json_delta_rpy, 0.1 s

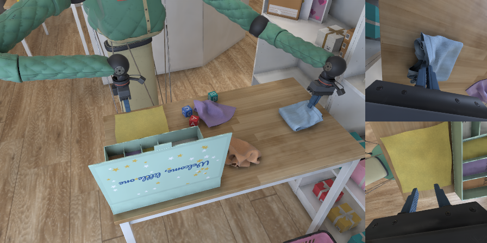R 496 -187 159, 0 0 -100, 99 -16 0, 40. L 789 609 72, -4 -25 -97, -15 -96 25, 4. Base. Camera 1492 -335 962, -67 28 -68, 42 91 -4

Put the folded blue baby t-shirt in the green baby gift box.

{"right": {"position": {"x": 0.0, "y": -0.3, "z": 0.0}}, "left": {"position": {"x": -0.4, "y": -7.4, "z": 10.0}, "rotation": {"roll": 1.1, "pitch": 0.0, "yaw": 0.0}}}
